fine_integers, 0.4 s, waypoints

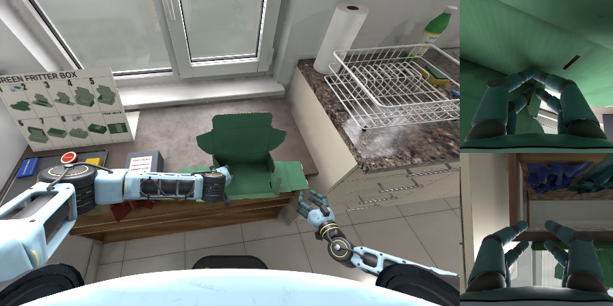R 373 -296 715, 89 13 -43, -14 99 -1, 25, tips 19 -20 132, 19 21 131, -19 21 131, -19 -21 131. L 445 34 763, 58 -5 -81, -29 92 -27, 0, tips 17 0 128, 19 -9 130, -19 -6 132, -19 6 129. Base. Head 0 56. Camera 118 0 1398, 56 0 -83, 0 -100 0
37317,-29620,71536,-1477,20092,859,2472,1850,-2039,13164,1857,2053,13097,-1857,2077,13100,-1857,-2059,13107,44543,3416,76328,-4883,24853,-2262,0,1711,-46,12775,1857,-940,12981,-1857,-649,13168,-1857,577,12871,0,0,0,-3,9791

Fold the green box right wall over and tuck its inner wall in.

41639,-28197,70164,-1373,18774,971,2479,1849,-1977,13171,1857,2018,13072,-1857,2056,13088,-1857,-2018,13083,44248,3420,74525,-4762,25008,-2009,0,1825,-1758,11726,1857,2462,10765,-1857,2750,10653,-1857,-2384,10860,-9,3,-2,-6,9790
